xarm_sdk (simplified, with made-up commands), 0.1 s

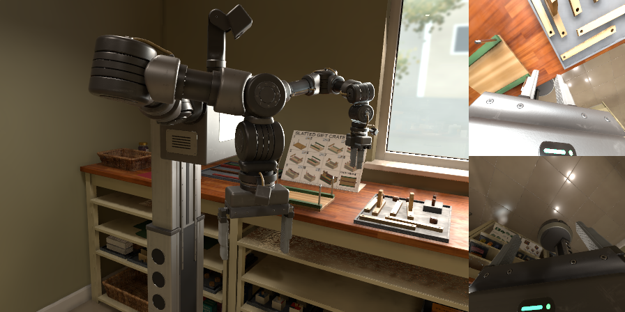R 436 -454 209, 0 0 -100, -70 -71 0, 110. L 434 454 211, 0 0 -100, 70 -72 0, 33. Base. Camera 718 -1041 515, -48 85 -19, 87 50 3
right.set_servo_cartesian([435.6, -454.4, 209.2, -179.7, 0.1, -44.7])
right.set_gripper_position(850)
left.set_servo_cartesian([433.6, 453.6, 211.0, -180.0, 0.0, 44.3])
left.set_gripper_position(255)
base.move(0.0, 0.0, 0.0)

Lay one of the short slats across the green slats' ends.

right.set_servo_cartesian([436.4, -453.5, 209.6, -179.8, 0.1, -44.7])
left.set_servo_cartesian([433.5, 454.7, 210.8, -180.0, 0.0, 44.3])
base.move(2.6, 0.1, 3.7)
